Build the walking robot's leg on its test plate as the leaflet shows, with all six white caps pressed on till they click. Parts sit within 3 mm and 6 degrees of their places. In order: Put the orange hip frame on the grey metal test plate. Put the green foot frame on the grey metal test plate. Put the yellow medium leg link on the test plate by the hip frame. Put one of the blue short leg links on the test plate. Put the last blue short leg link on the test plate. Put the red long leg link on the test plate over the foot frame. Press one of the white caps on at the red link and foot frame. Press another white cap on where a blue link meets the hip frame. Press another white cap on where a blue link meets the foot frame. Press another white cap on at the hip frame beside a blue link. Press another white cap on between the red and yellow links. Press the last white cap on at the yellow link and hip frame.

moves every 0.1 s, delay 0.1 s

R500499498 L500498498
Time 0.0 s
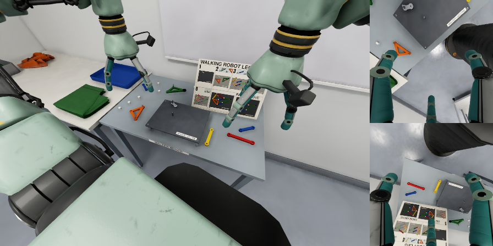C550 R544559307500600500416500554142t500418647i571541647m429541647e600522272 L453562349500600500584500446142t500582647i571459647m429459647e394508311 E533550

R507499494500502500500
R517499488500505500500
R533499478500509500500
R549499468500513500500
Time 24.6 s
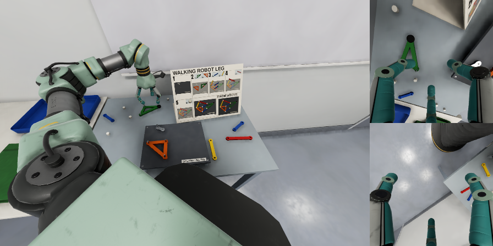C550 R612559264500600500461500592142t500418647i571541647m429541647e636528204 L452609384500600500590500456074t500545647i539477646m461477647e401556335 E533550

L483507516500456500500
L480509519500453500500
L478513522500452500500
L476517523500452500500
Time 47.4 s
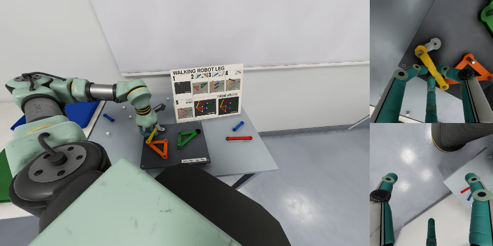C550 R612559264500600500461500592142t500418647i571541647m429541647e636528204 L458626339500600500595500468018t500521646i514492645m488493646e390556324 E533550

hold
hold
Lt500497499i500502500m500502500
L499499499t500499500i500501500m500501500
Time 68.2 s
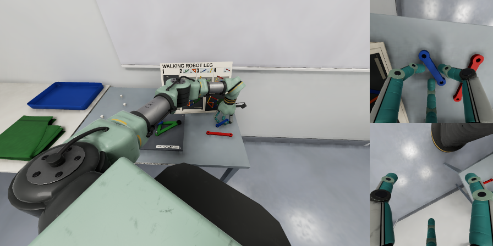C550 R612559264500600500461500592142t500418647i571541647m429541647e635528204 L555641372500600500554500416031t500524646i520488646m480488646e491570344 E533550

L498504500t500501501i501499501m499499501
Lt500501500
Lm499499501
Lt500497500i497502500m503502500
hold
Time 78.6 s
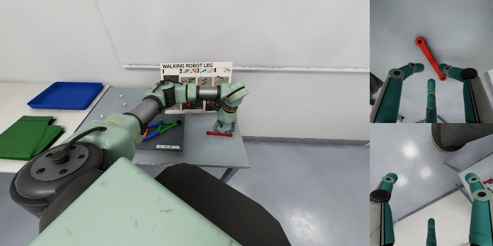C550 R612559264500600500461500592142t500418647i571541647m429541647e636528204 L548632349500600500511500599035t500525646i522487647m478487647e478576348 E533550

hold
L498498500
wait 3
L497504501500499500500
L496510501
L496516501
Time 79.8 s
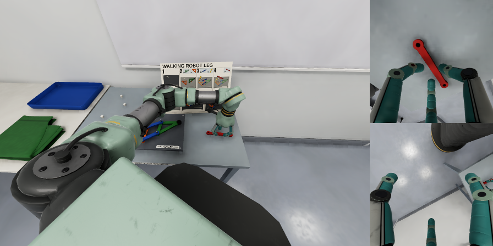C550 R612559264500600500461500592142t500418647i571541647m429541647e636528204 L548639349500600500510500599034t500525646i522487647m478488647e477579347 E533550

L498510499t500498501i498501500m502501500
L498506499t500498500i497502499m503502499
L499503500t500499501i501500501m499500501
L499502500
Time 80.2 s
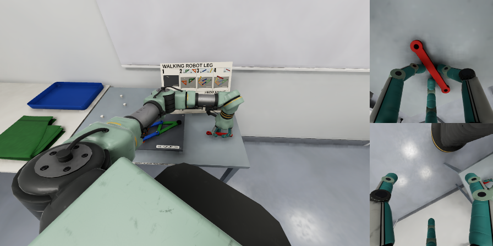C550 R612559264500600500461500592142t500418647i571541647m429541647e635528204 L547643349500600500510500599028t500523647i519489646m481489646e477582346 E533550

hold
Lt500496500i497502500m503502500
Lt500495500i496502500m504502500
Lt500495500
Lt500500499i496503500m499500500
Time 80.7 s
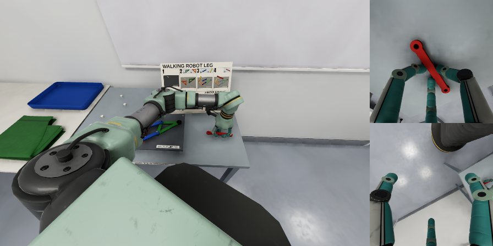C550 R612559264500600500461500592142t500418647i571541647m429541647e636528204 L548643350500600500510500599023t500520647i517490647m483490647e477582346 E533550

Li498502500m499500500
Lt500495498i496503498m505503498
Lt500493498i496502498m506504498
hold
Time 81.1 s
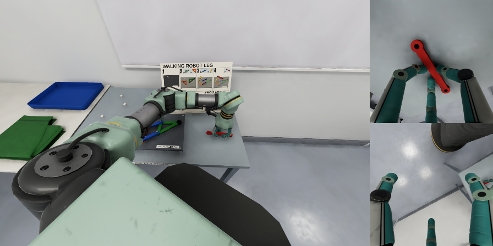C550 R612559264500600500461500592142t500418647i571541647m429541647e636528204 L548643350500600500510500599021t500519646i515491646m484490646e477582346 E533550

L499501499i497503498
hold
Li496503498
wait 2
L499492499
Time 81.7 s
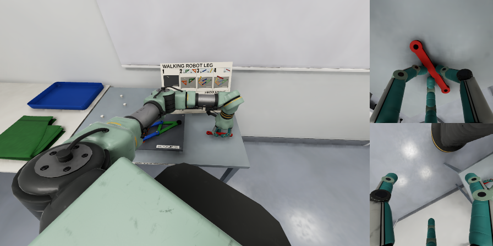C550 R612559264500600500461500592142t500418647i571541647m429541647e636528204 L548643350500600500510500599019t500519646i514490646m486490646e477582346 E533550

L498482499
L495464500500502500500
L488448501500504500500i498504499
L471442504500506500500
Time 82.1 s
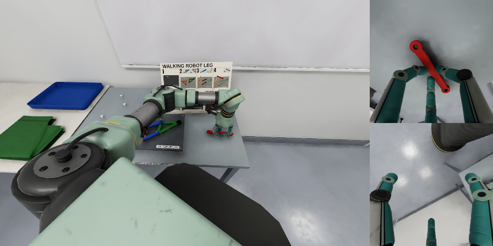C550 R612559264500600500461500592142t500418647i571541647m429541647e635528204 L547640350500600500511500599019t500519647i513490646m486491646e477579347 E533550

L454443507500507500500
L437456510500508500500
L425469512499509500500
L418483512499509500500
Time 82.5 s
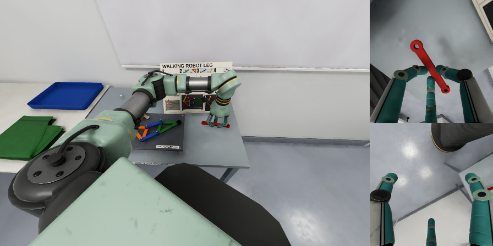C550 R612559264500600500461500592142t500418647i571541647m429541647e635528204 L536622352500600501518499598018t500519647i514491646m486491646e465568352 E533550

L416491513499509500500
L415497513500509500500
L415499513500509501500
L415500513500509501500
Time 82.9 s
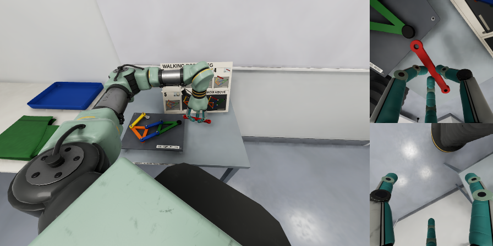C550 R612559264500600500461500592142t500418647i571541647m429541647e636528204 L514618355501600500526500596018t500519647i514491646m486491646e440564351 E533550

L415499513500509501500
L415499513500509500500
L416499513500509500500
L418499512500509500500
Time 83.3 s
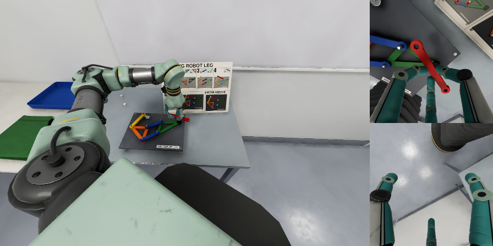C550 R612559264500600500461500592142t500418647i571541647m429541647e636528204 L487618360500600500536500593018t500519647i514491646m486491646e415561343 E533550

L423499511500508501500
L435499509500506501500
L450499507500505501500
L468499504
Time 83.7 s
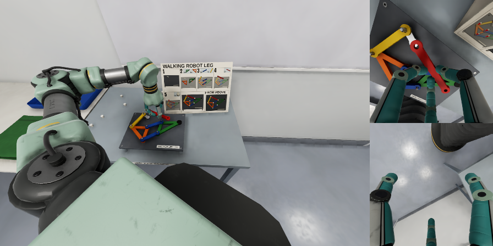C550 R612559264500600500461500592142t500418647i571541647m429541647e636528204 L462618364500600500544500590018t500519647i514491646m486491646e397557331 E533550

hold
hold
hold
hold
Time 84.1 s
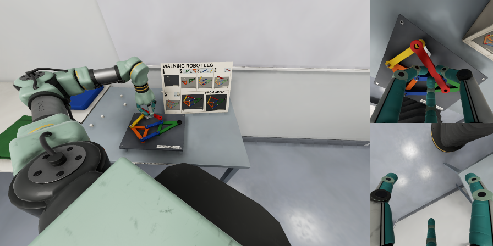C550 R612559264500600500461500592142t500418647i571541647m429541647e636528204 L452618365500600500548500588018t500519647i514491646m486491646e393556327 E533550

hold
hold
L501498499
L502498498
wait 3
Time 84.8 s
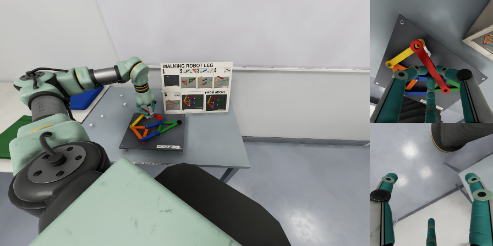C550 R612559264500600500461500592142t500418647i571541647m429541647e636528204 L452618365500600500547500588018t500519647i514491646m486491646e393556327 E533550

L500499499
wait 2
L500501499
L500504498
L500505498
L500505498
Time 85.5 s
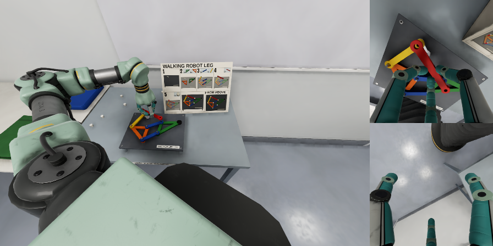C550 R612559264500600500461500592142t500418647i571541647m429541647e636528204 L452619365500600500547500588018t500519647i514491646m486491646e393556327 E533550

L500505498
L500505499
L500506499
L500507499
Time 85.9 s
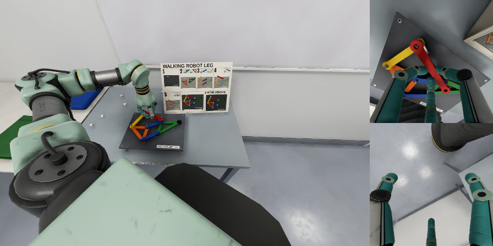C550 R612559264500600500461500592142t500418647i571541647m429541647e636528204 L452621365500600500548500588018t500519647i514491646m486491646e393557327 E533550

L500507499500499500500
L500507499
L500506499
L500504498
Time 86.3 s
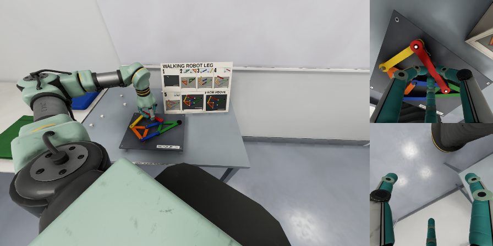C550 R612559264500600500461500592142t500418647i571541647m429541647e636528204 L452624365500600500547500588018t500519647i514491646m486491646e393557328 E533550

L500502498
hold
hold
Lt500496499i498502499m502502499
Lt500499500i499501500m501501500
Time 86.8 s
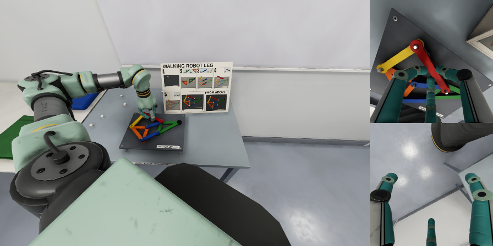C550 R612559264500600500461500592142t500418647i571541647m429541647e636528204 L452625365500600500547500588019t500520647i514490646m486490646e393558328 E533550

Lt500501500i501500500m499500500
Lt500502500i502499500m498499500
Lt500503500i503498500m497498500
Lt500504500i504498500m496498500
Li505498500m494498500
Li505498500
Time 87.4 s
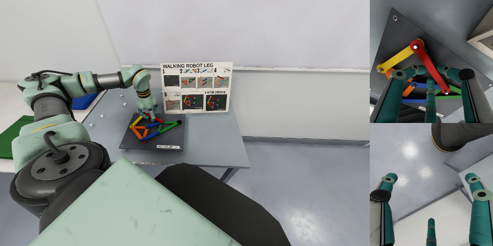C550 R612559264500600500461500592142t500418647i571541647m429541647e636528204 L452625365500600500547500588027t500524647i517489646m483489646e393558328 E533550

hold
hold
L498487499
L493476499t500498499i499502500m501501500
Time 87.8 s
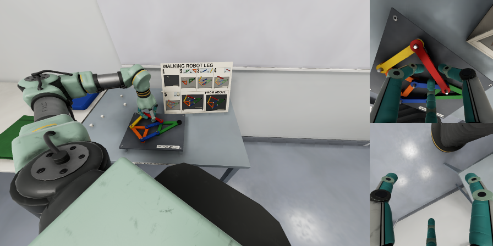C550 R612559264500600500461500592142t500418647i571541647m429541647e636528204 L452625365500600500547500588033t500525647i521487646m479488646e393558328 E533550

L473471500t500495498i496503499m504503499
L451475500t500498500i498501501m501501501
L430482500t500495498i495503498m505503498
L418489499t500501501i501500501m499500501
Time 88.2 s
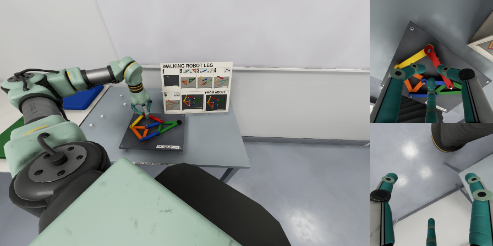C550 R612559264500600500461500592142t500418647i571541647m429541647e636528204 L443617365500600500547500588027t500521646i519489646m481489646e389555323 E533550

L413494499
L411497499
L411498500t500501500m499499500
L411498499
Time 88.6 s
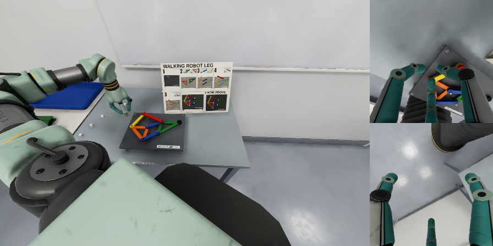C550 R612559264500600500461500592142t500418647i571541647m429541647e636528204 L416616365500600500547500588028t500522647i519489647m481489647e378550309 E533550

L411499499e486491471
L411500499e489495475
L411505499e493499484
L413511499501501500500
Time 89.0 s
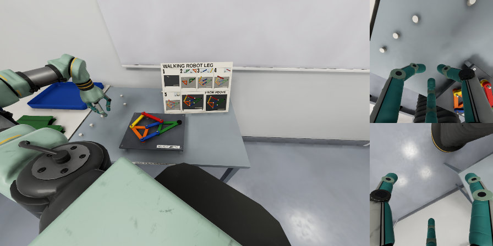C550 R612559264500600500461500592142t500418647i571541647m429541647e636528205 L392616366500600500547500588029t500522646i519489647m480489647e373547299 E533550

L421524499
L431534499
L451539499
L470536499
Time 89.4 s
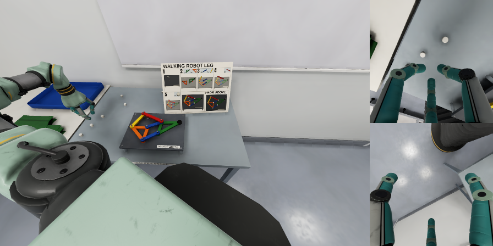C550 R612559265500600500461500592142t500418647i571541647m429541647e637528205 L366623366501600500547500588029t500522646i519489647m480489647e373548297 E533550

L485525499
hold
hold
hold
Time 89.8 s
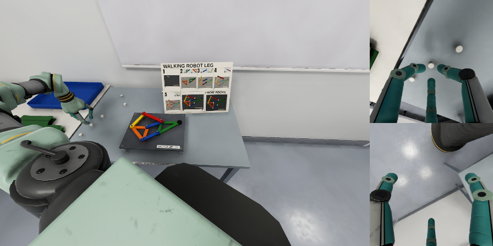C550 R612559264500600500461500592142t500418647i571541647m429541647e637528204 L359632366501600500548500588029t500522646i519489647m480489647e374550301 E533550

hold
hold
L502504499
L502509498
L502516498
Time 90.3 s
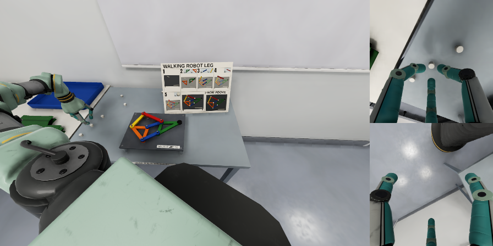C550 R612559264500600500461500592142t500418647i571541647m429541647e637528204 L358633366500600500547500588029t500522646i519489647m480489647e374550301 E533550

L501519498
L501520498
L501517499
L500513499
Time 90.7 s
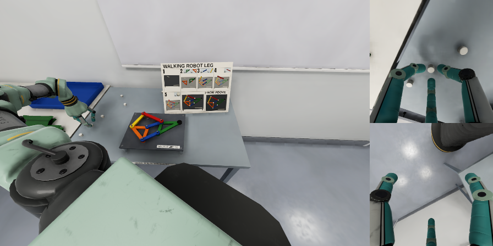C550 R612559264500600500461500592142t500418647i571541647m429541647e636528204 L359638365500600500548500588029t500522646i519489647m480489647e375552303 E533550

L500508499
hold
hold
hold
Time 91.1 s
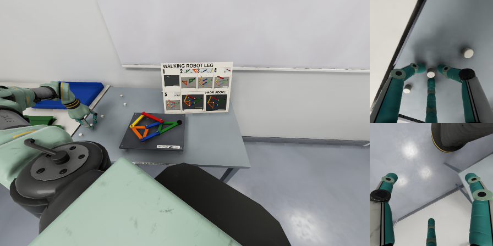C550 R612559264500600500461500592142t500418647i571541647m429541647e636528204 L359643365500600500547500588028t500522646i519489647m480489647e376553304 E533550

Lt500496500i496502500m503502500
Lt500495500m504502500
Lt500495500i495502500m504502500
Lt500495500i495502500m504502500
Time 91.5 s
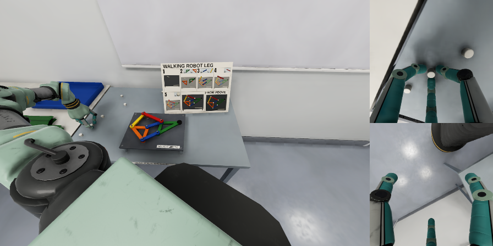C550 R612559265500600500461500592142t500418647i571541647m429541647e636528205 L359643366500600500547500588022t500518647i517491647m483490647e376553304 E533550

Lt500495500i496502500m504502500
Lt500495500i496503500m504502500
Lt500497500i496503500m504503500
L501500499t500495497i493504496m506504496
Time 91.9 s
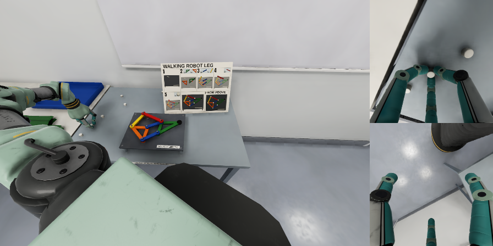C550 R612559265500600500461500592142t500418647i571541647m429541647e636528205 L359643366500600500547500588014t500514647i513492647m486492647e376553304 E533550

Lt500490494i486508491m513508491
Lt500485491i481511487m519511487
Li482510489m518510489
Lt500487493
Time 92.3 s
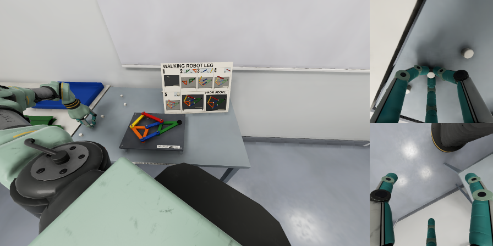C550 R612559265500600500461500592142t500418647i571541647m429541647e636528205 L359643366500600500547500588011t500512646i512493646m487493646e376553304 E533550

hold
hold
L500490498
L501480498
L504463498e492495486
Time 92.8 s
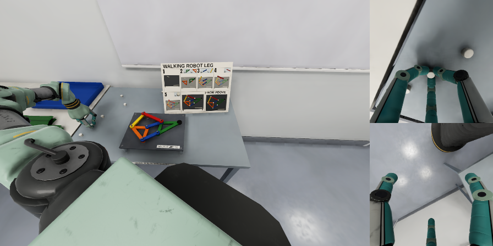C550 R612559264500600500461500592142t500418647i571541647m429541647e636528204 L359643365500600500548500588011t500512646i512493646m487493646e376553304 E533550

L510449498
L524440497
L540440496
L557450495
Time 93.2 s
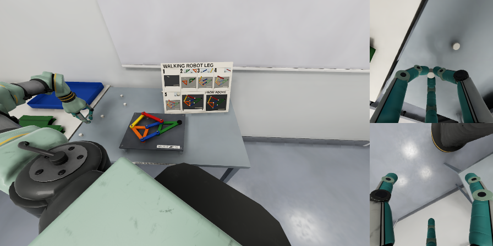C550 R612559264500600500461500592142t500418647i571541647m429541647e637528204 L362630365500600500548499588011t500512646i512493646m487493646e373550298 E533550

L570464495
L578478494e501500503
L582488493
L584494493
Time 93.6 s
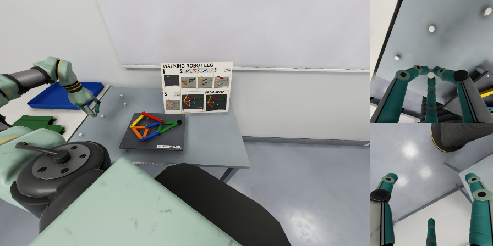C550 R612559265500600500461500592142t500418647i571541647m429541647e636528205 L382617364500600501548500588011t500512646i512493646m487493646e372546295 E533550

L584497493
L585498493
L585498493
L585498493
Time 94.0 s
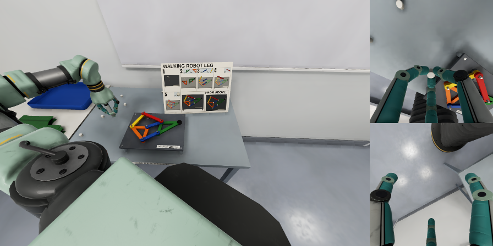C550 R612559265500600500461500592142t500418647i571541647m429541647e636528205 L408616363500600501547500588011t500512646i512493646m487493646e374548301 E533550

L585498493
L585498493
L584499492
L582499493
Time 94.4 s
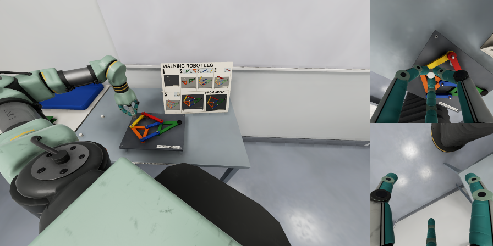C550 R612559264500600500461500592142t500418647i571541647m429541647e636528204 L435616361500600500547500588011t500512646i512493646m487493646e382552315 E533550

L577499493e548513549
L564501494
L549502495
L529502496
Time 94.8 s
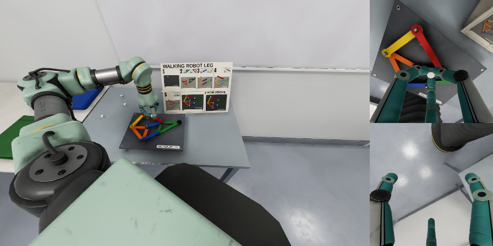C550 R612559264500600500461500592142t500418647i571541647m429541647e636528204 L459616360500600500547500588011t500512646i512493646m487493646e395557330 E533550

L515501497
hold
hold
hold
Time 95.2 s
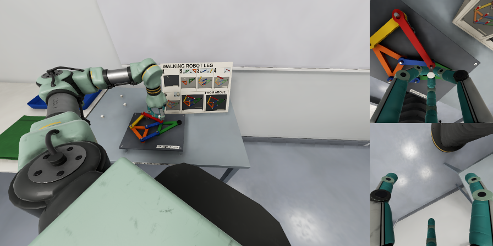C550 R612559264500600500461500592142t500418647i571541647m429541647e636528204 L467617359500600500547500588011t500512646i512493646m487493646e400558334 E533550

hold
L500502500
L499505499
L499508499
L499509499
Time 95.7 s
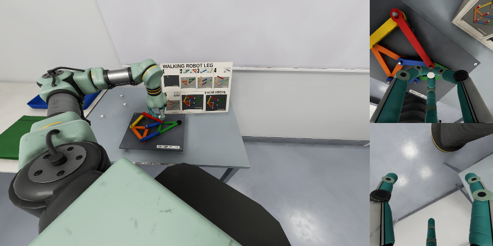C550 R612559264500600500461500592142t500418647i571541647m429541647e636528204 L467618359500600500548500588011t500512646i512493646m487493646e401558334 E533550

L499508499
L500507499
L500505499
L500505499
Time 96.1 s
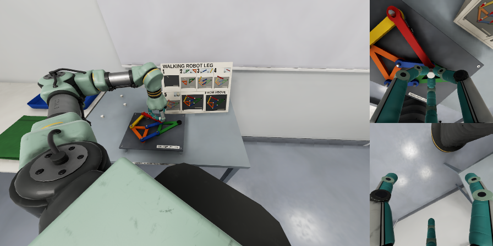C550 R612559264500600500461500592142t500418647i571541647m429541647e636528204 L467621359500600500547500588011t500512646i512493646m487493646e401559334 E533550

L500506499
L500506499
L500507499
L500507499
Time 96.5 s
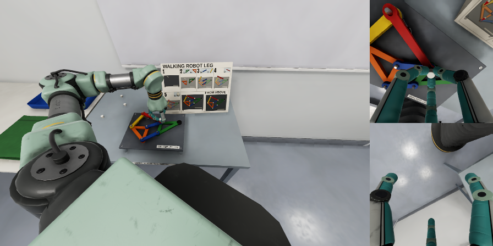C550 R612559264500600500461500592142t500418647i571541647m429541647e636528204 L467623359500600500547500588011t500512646i512493646m487493646e401560334 E533550

L499508499m517509490
L499508499
hold
hold
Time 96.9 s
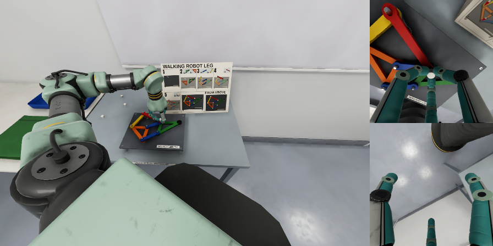C549 R612559265500600500461500592142t500418647i571541647m429541647e636528205 L467623360500600501547499588011t500513646i511493645m487493646e401561335 E533550

L500503499t500490495i487508493m514508493
L500500499t500497498i495503498m505503498
L500499499t500501500i501500500m499500500
L500498499t500502500i501499500m498499500
Lt500503500i502498500m497498500
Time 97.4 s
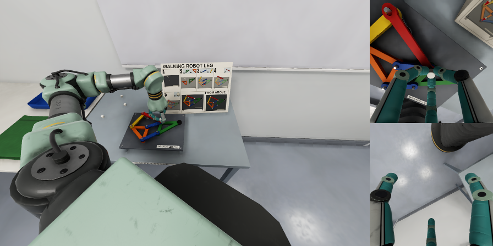C550 R612559265500600500461500592142t500418647i571541647m429541647e636528205 L467623360500600500547500588013t500514646i512493645m486492646e401560334 E533550

Lt500504500i503498500m497498500
hold
Li503499500m499500500
Lt500502500i501499500
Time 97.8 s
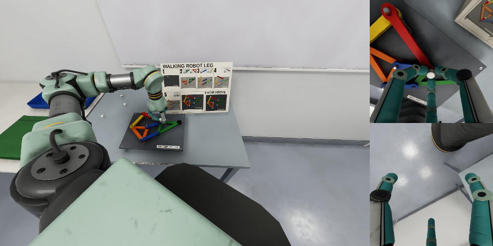C550 R612559264500600500461500592142t500418647i571541647m429541647e636528204 L467623359500600500548500588021t500518646i515491645m483490646e401560334 E533550

Lt500502500i501499501m499500500
L499497499i502499501m499499500
L498488499t500502500
L493479498t500502501i503499501m499498501
L475477496t500502501
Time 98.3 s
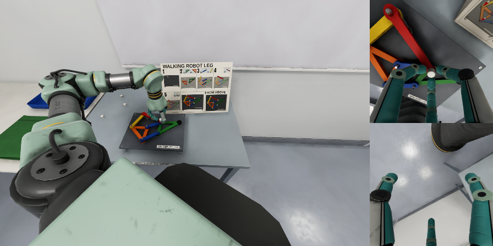C550 R612559264500600500461500592142t500418647i571541647m429541647e636528204 L467622359500600500547500588024t500520646i517490646m482490646e401560334 E533550

L453482494
L433488492m499500500
L422493491
L417496490
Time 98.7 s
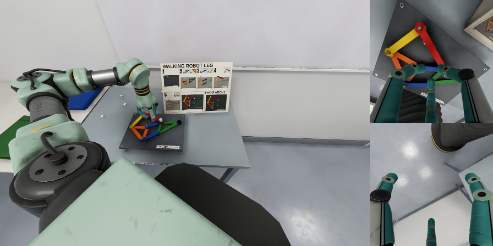C550 R612559264500600500461500592142t500418647i571541647m429541647e636528204 L452616358500600500548499588028t500522647i519489646m481489647e392556326 E533550

L416498491
L416498491e464484443
L416498491
L416498490
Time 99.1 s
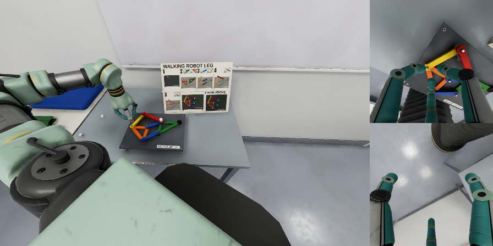C550 R612559264500600500461500592142t500418647i571541647m429541647e636528204 L426616355500600500548500588028t500522647i519489646m481489647e378550308 E533550

L416499489
L416499489e485488457
L416499490e488491461
L416499490e491493467
